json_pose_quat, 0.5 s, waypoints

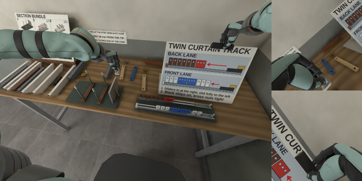R 617 -259 310, 21 -9 -97, 97 8 21, 11, tips 13 27 105, 18 51 105, 3 51 105. L 492 186 221, 5 -17 -98, -100 7 -6, 0, tips 14 -33 105, 18 -46 105, 4 -45 105. Base. Head 12 46. Camera 124 12 549, 61 14 -78, 20 -98 -2
{"right": {"position": [0.617, -0.259, 0.310], "rotation": [0.110, 0.676, 0.727, 0.041], "gripper": 0.011, "thumb": [0.013, 0.027, 0.105], "index": [0.018, 0.051, 0.105], "middle": [0.003, 0.051, 0.105]}, "left": {"position": [0.492, 0.186, 0.221], "rotation": [0.040, 0.676, -0.732, 0.077], "gripper": 0.000, "thumb": [0.014, -0.033, 0.105], "index": [0.018, -0.046, 0.105], "middle": [0.004, -0.045, 0.105]}, "base": [0.000, 0.000, 0.000], "head": [0.201, 0.800]}

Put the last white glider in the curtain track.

{"right": {"position": [0.616, -0.257, 0.311], "rotation": [0.110, 0.676, 0.727, 0.040], "gripper": 0.000, "thumb": [0.014, 0.038, 0.102], "index": [0.018, 0.045, 0.103], "middle": [0.003, 0.047, 0.103]}, "left": {"position": [0.491, 0.188, 0.221], "rotation": [0.040, 0.676, -0.731, 0.078], "thumb": [0.015, -0.041, 0.102], "index": [0.018, -0.040, 0.103], "middle": [0.004, -0.042, 0.104]}, "base": [0.000, -0.052, -0.001], "head": [0.204, 0.799]}
